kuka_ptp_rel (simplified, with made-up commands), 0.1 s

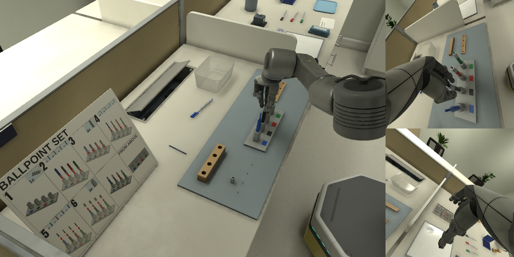R joints 63 76 -30 103 -105 89 -143, 604 -319 417, 0 0 -100, 100 0 0, 104, tips 9 -10 133, 25 112 135, 7 113 135, -11 113 131. L joints 66 71 -81 121 74 -46 12, 570 225 137, -10 14 -98, -54 82 17, 20, tips 16 -32 135, 25 -69 135, 7 -69 135, -11 -44 71. Torso joints 715. Base. Camera 394 1125 865, 33 -65 -69, -89 -46 1

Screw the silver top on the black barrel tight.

R: PTP_REL {A1 -0.03, A2 0.02, A3 0.02, A4 -0.05, A5 0.02, A6 -0.03, A7 -0.06}
L: PTP_REL {A1 -2.05, A2 -1.01, A3 1.46, A4 1.61, A5 -7.20, A6 -5.85, A7 15.36}
L: GRIP(20.6)
